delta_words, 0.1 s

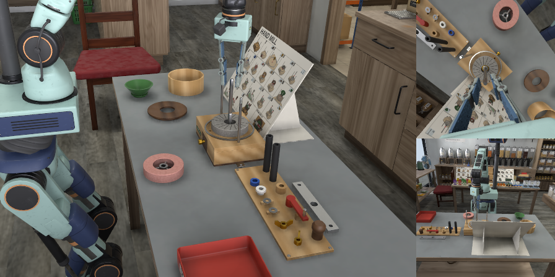R 77 490 1234, 1 100 2, -97 0 25, 30. Base. Camera 1521, 1 49 87, 100 -2 0

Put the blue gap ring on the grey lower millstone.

R right 2 up 20 near 5 B500500500
